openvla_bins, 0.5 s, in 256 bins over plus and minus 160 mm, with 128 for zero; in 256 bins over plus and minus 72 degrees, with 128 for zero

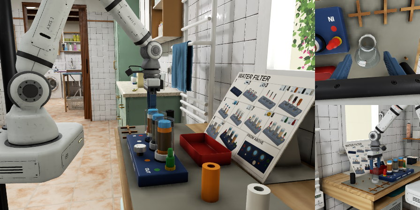R -24 13 963, 0 98 18, -19 -17 97, 66. Base. Camera 309, 0 -98 -18

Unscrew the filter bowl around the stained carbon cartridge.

130 108 106 128 163 135 153 128 128 128
